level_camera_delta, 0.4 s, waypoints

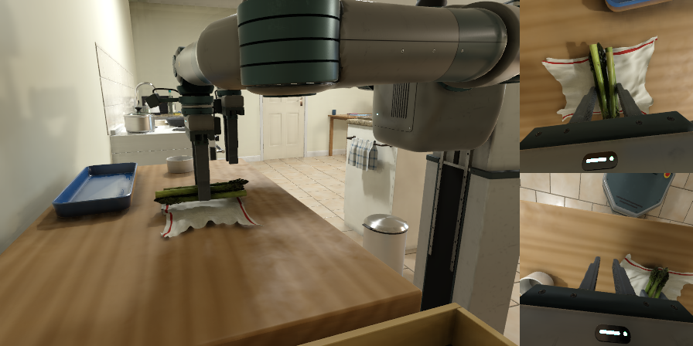R -80 163 826, 0 100 1, 30 0 -96, 30. L -128 199 642, 0 100 0, -30 0 95, 48. Base. Camera 235, 0 24 97, 100 2 0

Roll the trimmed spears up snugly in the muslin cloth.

R500500500500500500500 L500512501500500500498
